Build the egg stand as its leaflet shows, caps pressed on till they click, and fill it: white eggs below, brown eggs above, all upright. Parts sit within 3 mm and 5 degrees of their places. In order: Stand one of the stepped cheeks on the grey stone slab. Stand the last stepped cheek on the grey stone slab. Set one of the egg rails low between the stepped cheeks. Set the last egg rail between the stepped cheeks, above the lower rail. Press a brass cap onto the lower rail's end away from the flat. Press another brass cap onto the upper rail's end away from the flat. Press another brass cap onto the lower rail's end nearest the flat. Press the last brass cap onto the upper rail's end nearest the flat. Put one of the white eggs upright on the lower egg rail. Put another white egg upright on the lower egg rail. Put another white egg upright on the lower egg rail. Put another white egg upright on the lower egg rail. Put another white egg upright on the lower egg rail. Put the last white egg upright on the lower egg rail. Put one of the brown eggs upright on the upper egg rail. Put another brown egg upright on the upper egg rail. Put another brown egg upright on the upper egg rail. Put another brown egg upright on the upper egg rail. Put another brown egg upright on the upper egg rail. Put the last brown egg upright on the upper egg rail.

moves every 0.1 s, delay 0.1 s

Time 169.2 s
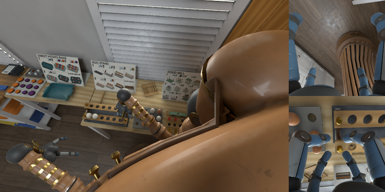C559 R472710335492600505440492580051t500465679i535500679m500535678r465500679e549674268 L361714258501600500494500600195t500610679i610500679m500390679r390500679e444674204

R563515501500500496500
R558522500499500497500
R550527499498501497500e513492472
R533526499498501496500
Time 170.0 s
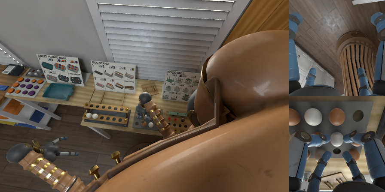C559 R505725335500600500440500580051t500465679i535500679m500535678r465500679e561670248 L360714259500600500494500600195t500610679i610500679m500390679r390500679e444674204

hold
R501507500
R501515500
R501518500
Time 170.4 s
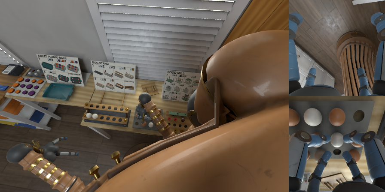C559 R505728335500600500440501580051t500465679i535500679m500535678r465500679e560670248 L360714259500600500494500600195t500610679i610500679m500390679r390500679e444674204

R500517500
R501514500
R501511499
R501505499
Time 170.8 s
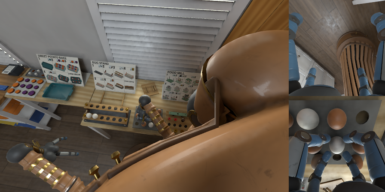C559 R505735335501600500440501580051t500465679i535500679m500535678r465500679e561670248 L360714259500600500494500600195t500610679i610500679m500390679r390500679e444674204

hold
R501500500
hold
hold
hold
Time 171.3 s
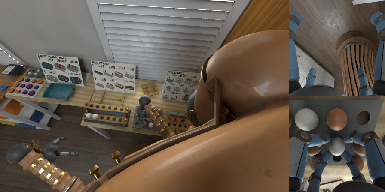C559 R505736335500600500440500580051t500465679i535500679m500535678r465500679e561670248 L360714259500600500494500600195t500610679i610500679m500390679r390500679e444674204

Rt500506500i495500500m500495500r506500500
Rt500512500i490500500m500490500r511500500
Rt500511500i489500500m500489500r511500500
Rt500500499i501500500m500495500r506500499
R500494500t500504498i496499498m500498499r504500498
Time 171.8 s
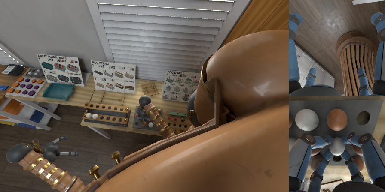C559 R505735335500600500440500580038t500471681i530501680m500529680r472500680e561670248 L360714259500600500494500600195t500610679i610500679m500390679r390500679e444674204

R500484499501500501500t500508496i491499495m500493496r508500495
R496472499t500510496i488500495m500492495r509500495
R489464499502500501500
R478463499502500502500i488499495m500490496r509499496
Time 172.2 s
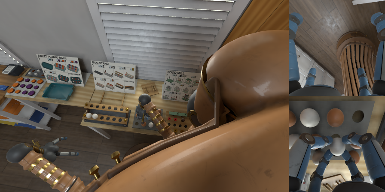C559 R503727335499600501440499580037t500472679i530501679m500529679r473500679e561670248 L360714259500600500494500600195t500610679i610500679m500390679r390500679e443674204

R466467498501500502500t500509496i487499494m500489495r510499495
R458474497501500502500t500510496i486499494m500488495r512499495
R453482497501499502500
R452488498
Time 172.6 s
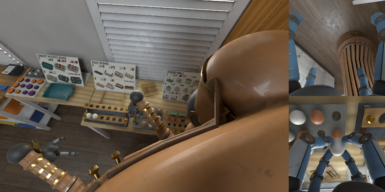C559 R487714334496600504440495580036t500472679i530501679m500529679r473500679e557672255 L360714259500600500494500600195t500610679i610500679m500390679r390500679e444674204

R452490497500500502500
R452492497
R453495496
R452497496
